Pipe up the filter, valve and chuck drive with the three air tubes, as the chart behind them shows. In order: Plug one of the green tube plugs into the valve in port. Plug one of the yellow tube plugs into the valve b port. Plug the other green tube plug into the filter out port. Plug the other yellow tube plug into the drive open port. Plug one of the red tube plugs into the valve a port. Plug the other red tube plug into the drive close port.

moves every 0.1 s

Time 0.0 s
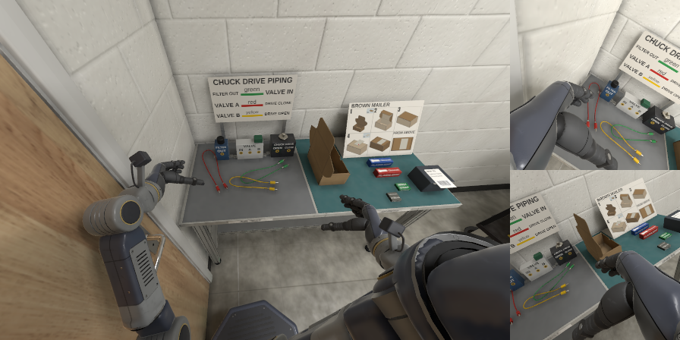C548 R556615313441560554567499574096t515488623i521606624m504606625r487607622l472604602e507621235 L451603340564554554569490428096t515512623i521394624m504394625r487393622l472396602e451633245

R500500499 L500499499
B501498500
B505492498
B510483496
B515475495
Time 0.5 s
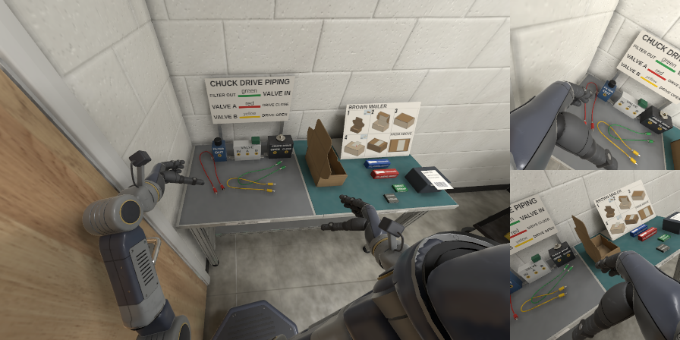C548 R557615313441561554567498574096t515488623i521606624m504606625r487607622l472604602e508621236 L451603341565554554569490428096t515512623i521394624m504394625r487393622l472396602e451634245

B519468494
R504501502 B523461492
B526455491
B529450490
L501500499 B531447489
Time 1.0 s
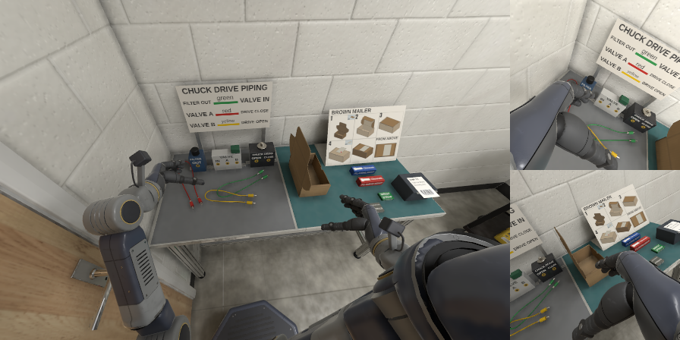C548 R556615313441561554567499574096t515488623i521606624m504606625r487607622l472604602e505621234 L451603340565554554569490428096t515512623i521394624m504394625r487393622l472396602e449633243

B532444488
B533442488
B534441488
B534442488
B533444488
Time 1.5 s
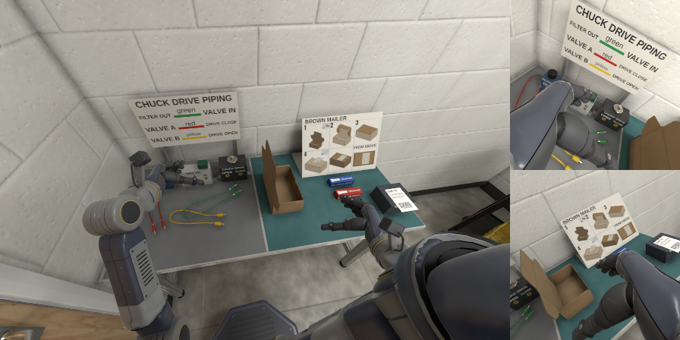C548 R556615313441560554567499574096t515488623i521606624m504606625r487607622l472604602e504621233 L450603340564554554569490428096t515512623i521394624m504394625r487393622l472396602e448633242

B531447489
B528451490
B525456491
B522462492
B519469494
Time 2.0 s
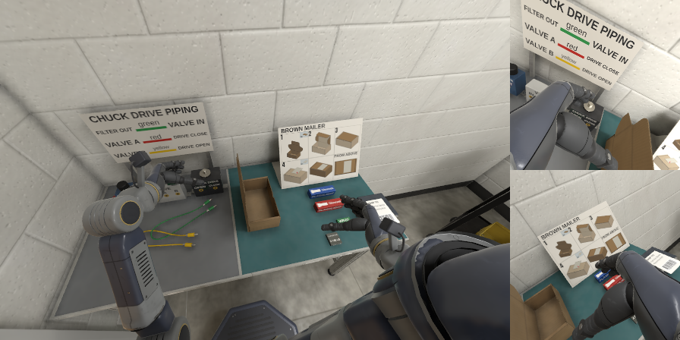C548 R556616313441560554567499574096t515488623i521606624m504606625r487607622l472604602e505621234 L450603340564554554569490428096t515512623i521394624m504394625r487393622l472396602e449633242

B514477495
B509484497
B504492499
hold
hold
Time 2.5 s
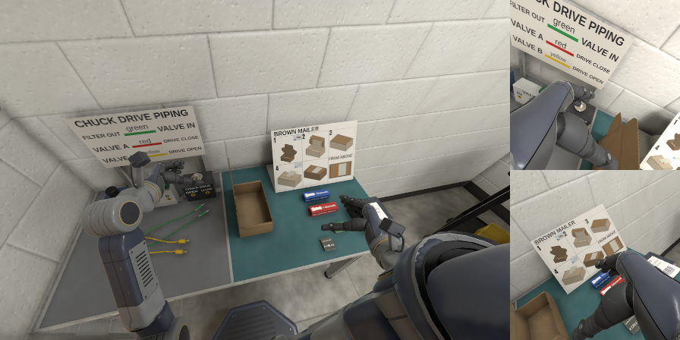C548 R556615313441560554567499574096t515488623i521606624m504606625r487607622l472604602e507621235 L450603340564554554569490428096t515512623i521394624m504394625r487393622l472396602e451633244

hold
hold
hold
hold
hold
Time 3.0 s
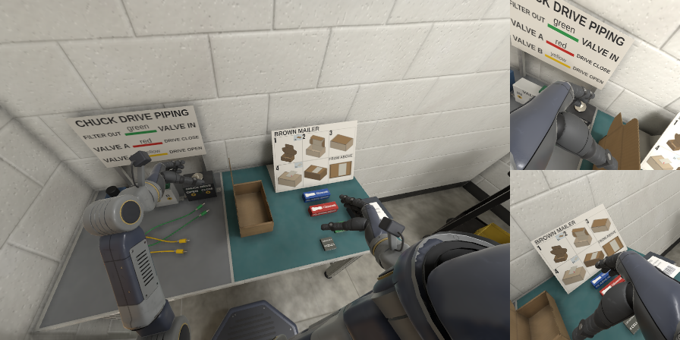C548 R556615313441560554567499574096t515488623i521606624m504606625r487607622l472604602e507621235 L450603340564554554569490428096t515512623i521394624m504394625r487393622l472396602e451633244

hold
hold
hold
R500503499e500503500 L500503499e500503500
R500510499e500510500 L501509499e500510500
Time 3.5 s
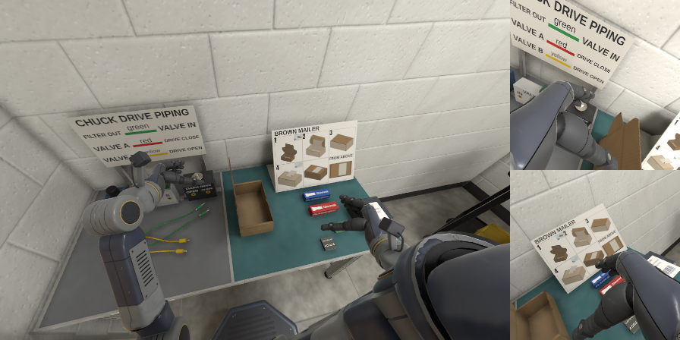C548 R556616313441561554567499574096t515488623i521606624m504606625r487607622l472604602e507620235 L450604340564554554569490428096t515512623i521394624m504394625r487393622l472396602e451633244

R501518499e500517500 L501517499e500517500
R501523499e499519499 L500523499e499521497
R500525499e497518498 L500525499e499522495
R500522499e498519499 L500522499e500521498
R500520499e500520500 L500519499e500520500
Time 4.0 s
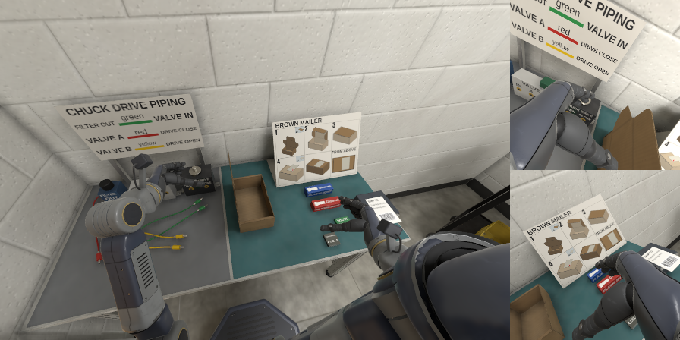C548 R556617313441560554567499574096t515488623i521606624m504606625r487607622l472604602e506619235 L451605340564554554569490428096t515512623i521394624m504394625r487393622l472396602e451633243

R500519499e501520500 L500518499e500520501
R500515499e503523501 L501515499e501519505
R500507499e505518502 L501508499e502513507
L500501499
hold
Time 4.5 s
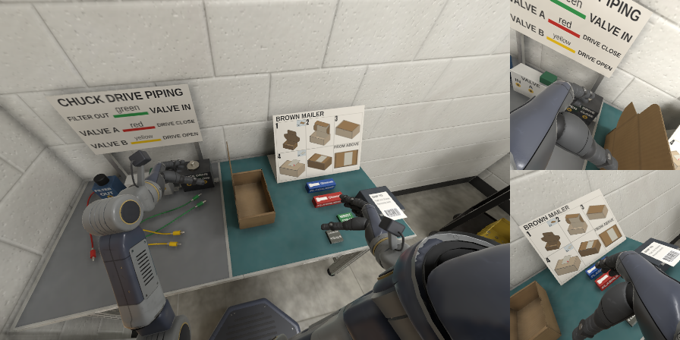C548 R556615313441560554567499574096t515488623i521606624m504606625r487607622l472604602e508621235 L450603340564554554569490428096t515512623i521394624m504394625r487393622l472396602e451633245

hold
hold
hold
Li499500500m500504500
Li498500500m500524497r500516501l500505502
Li496500500m501551480r500543492l502529507
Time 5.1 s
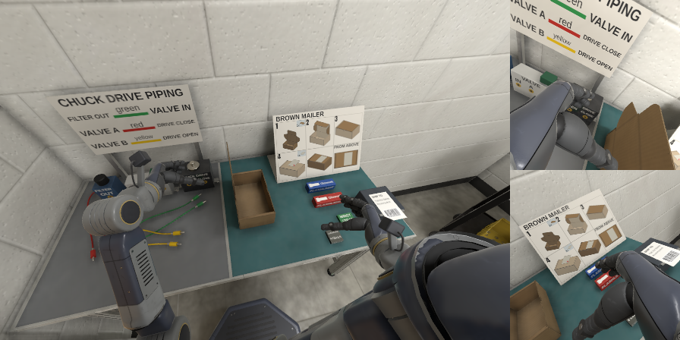C548 R556615313441560554567499574096t515488623i521606624m504606625r487607622l472604602e507621235 L450603340564554554569490428095t515512623i520394624m504409624r487403622l472399604e451633245

Li495500500m502555456r502562465l506558491
Lm502535456r503549448l507559463
Lm501513473l505534455
Lr501504479l501508466
Lm500501495l500500489
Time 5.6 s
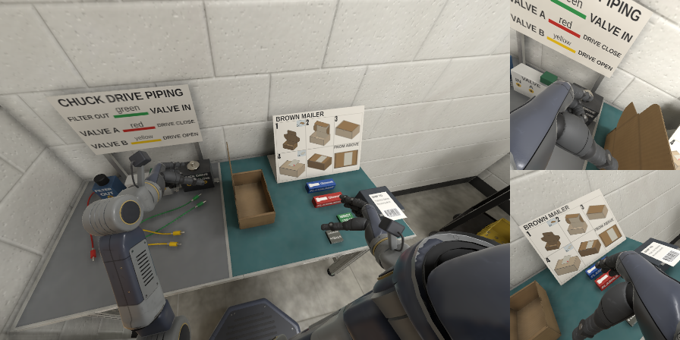C548 R556615313441560554567499574096t515488623i521606624m504606625r487607622l472604602e507621235 L450603340564554554569490428071t515512623i515396624m506457578r490461570l478462563e451633245

L500500499t500498501i500502501r500499495l500499495
L496508493499504502500t500490501i500511501
L490519486497510506500t500488501i500512501
L486526481495513508500t500487501i500512496
L485530479495515509500i500510489
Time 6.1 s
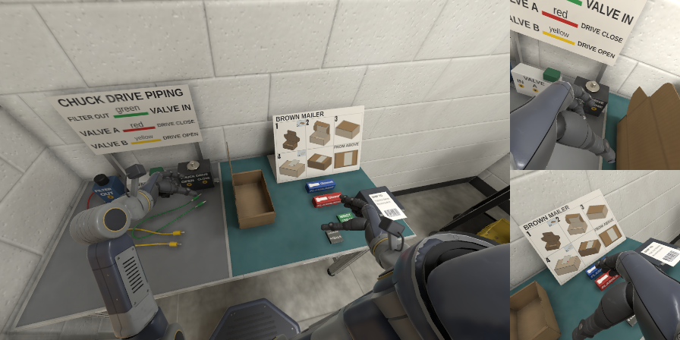C548 R556615313441560554567499574096t515488623i521606624m504606625r487607622l472604602e508621235 L446613334566563541558491419049t515498627i515412624m506456574r490460566l478461560e449634241

L484532478496515510500i501512483
L484532478496515510500t500499497i501510486
L485532478496516511500t500495493i501510492
L485531478497516511500t500490486i501510498
L484531478498515511500t500489484i500505500
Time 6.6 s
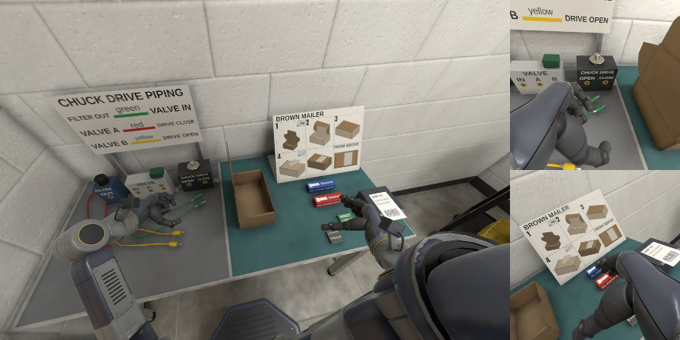C548 R556615313441560554567499574096t515488623i521606624m504606625r487607622l472604602e508621235 L437631321561578517533495406030t516488616i517429608m506456574r490460566l478461560e448635234

L485532478499515511500t500490487i500504500
L486533478499515511500t501491494i500502500
L486533479499515511500t501491498
L487534482500515511500t501497499i501506498m500500499l501500499
L488534486501515511500t500503500i500501500m501500500l501500500
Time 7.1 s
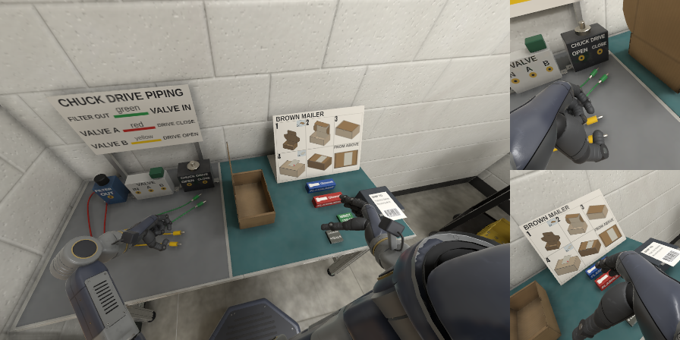C548 R556615313441560554567499574096t515488623i521606624m504606625r487607622l472604602e508621235 L428650310546589501506498400016t517477606i517434607m506457574r490460566l479461559e448635228

L492530496502513510500t501498500i500499500m500500501
L497525505501510508500t501493498i501505498m500500499r500500499l500500499
L500515506501506505500t500499500i500499500m499500500r500500501l500501500
R501500499 Lt500499500i500501500r500500501l500501500
Li499496502m500500501r500500501l500500501
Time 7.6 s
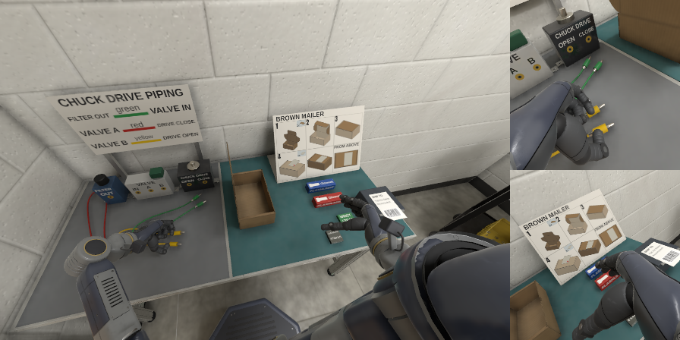C548 R556615313441561554567499574096t515488623i521606624m504606625r487607622l472604602e508621235 L426660311537593498493500400015t517475606i518434607m506457574r490460566l479462560e448635229

L501499499500500500500
L501500499
L499507496500499499500
L497516493500498499500
L498519493500499499500
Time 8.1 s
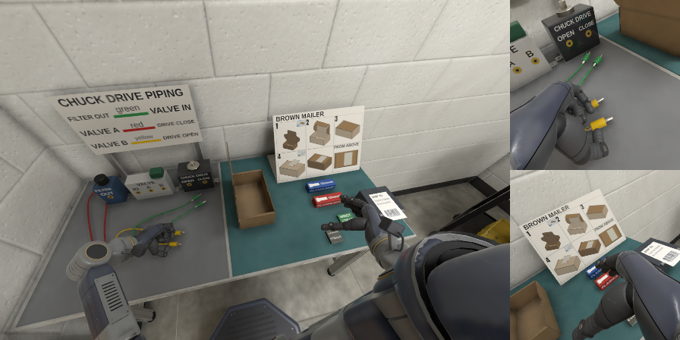C548 R556615313441560554567499574096t515488623i521606624m504606625r487607622l472604602e508621235 L426664310538592498495500400015t517474606i517432608m506457574r490460566l479461560e448635227

L499516495500499499500
L499511494
L499507490
L499503486
L498500482
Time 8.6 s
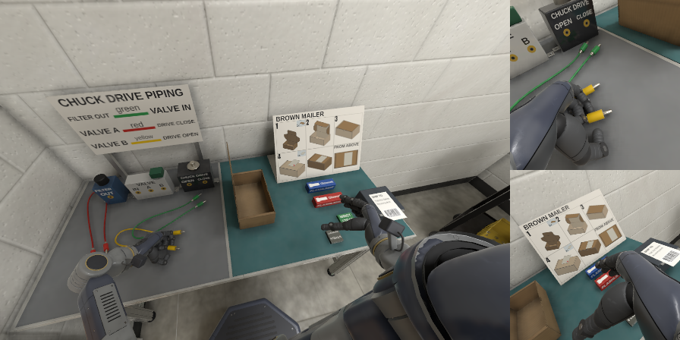C548 R556615313441561554567499574096t515488623i521606624m504606625r487607622l472604602e508621235 L425669305539592498495500400015t517474606i517432608m506457574r490460566l479461560e449634222

L498500481
L498500481
L497500481
L498500481
L499496488
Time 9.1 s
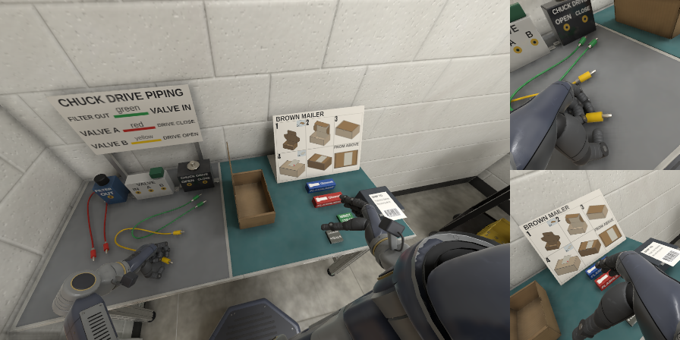C548 R556615313441560554567499574096t515488623i521606624m504606625r487607622l472604602e508621236 L423669295539592498495500400015t517474606i517432608m506457574r490460566l479461560e450633214

L500492496
L501484502
L502477505
L505481517500495500500
L510489532500488500500
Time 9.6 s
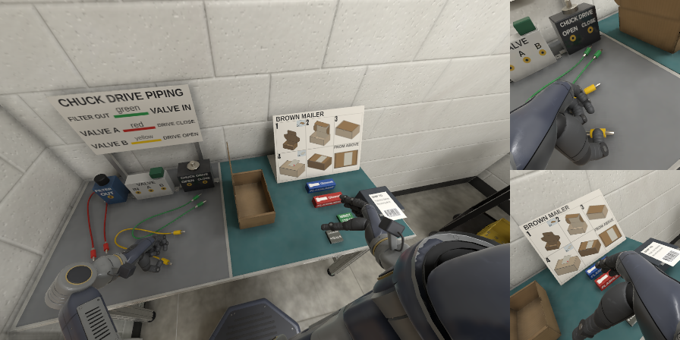C548 R556615313441560554567499574096t515488623i521606624m504606625r487607622l472604602e508621236 L425661300539592500501500400015t517474606i517432608m506457574r490460566l479461560e450633217

L513496541500483500500
L514499545500482500500
L514500546500482500500
L514500546501482500500
L514500545501482501500
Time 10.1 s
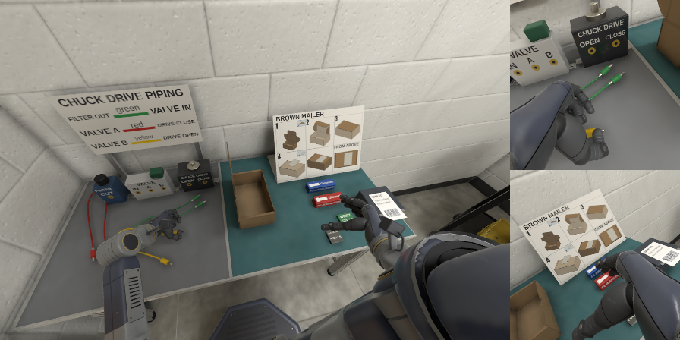C548 R556615313441560554567499574096t515488623i521606624m504606625r487607622l472604602e508621235 L432660326537592513534499406015t517474606i517432608m506457574r490460566l479461560e447634223

L514500545500482501500
L513500542501483500500
L512500538501485500500
L510500531500487501500
L508499524500490501500
